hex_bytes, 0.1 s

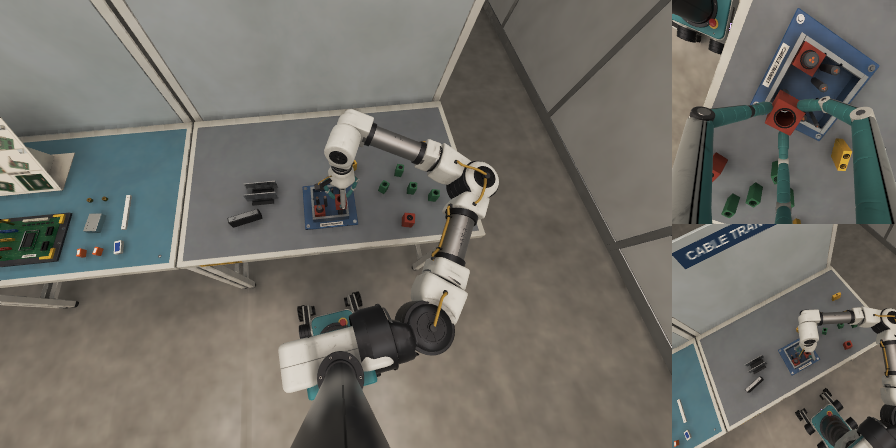R 15 811 410, 0 100 0, -10 0 100, 39, tips 0 -23 199, 24 13 199, -24 13 199. Base. Camera 944, 0 93 36, 100 0 0

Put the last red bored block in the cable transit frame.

8027FC83C800800800DC5800800800800800800800800800800800800
